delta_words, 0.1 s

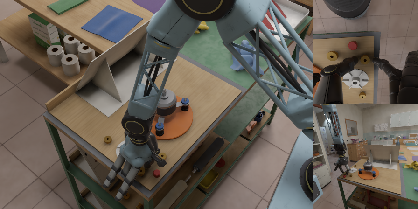R -56 1069 614, -3 100 -3, -71 -4 -70, 39, tips 0 -33 176, 30 119 162, 0 30 178, -30 118 163. Camera 1102, 0 77 64, 100 0 0

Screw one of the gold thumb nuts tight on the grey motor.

R down 1 tipaway 0 open 1t500500500i500506495m500500500r500507494
